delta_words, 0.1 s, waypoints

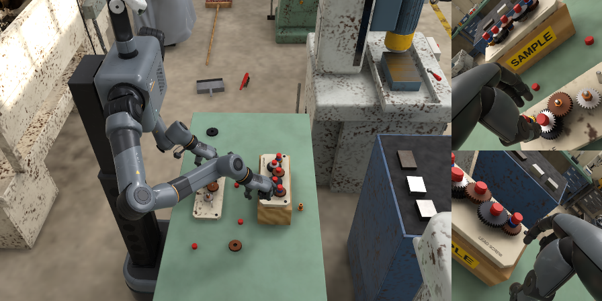R 68 1195 969, 0 100 0, 100 0 3, 43, tips 17 6 120, 27 87 121, 6 44 75, -13 40 67. L -137 1250 1170, 0 100 0, -100 0 4, 36, tips 17 -20 123, 26 -73 125, 6 -73 124, -13 -40 66. Base. Camera 1358, -4 70 71, 100 5 0

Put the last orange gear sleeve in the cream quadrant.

R left 1 near 1 tipleft 1 close 1t500500500i500500500m500500499r500500499 L down 1 tipaway 0 open 1t500500500i500500500m500500500r500500500 B500500404
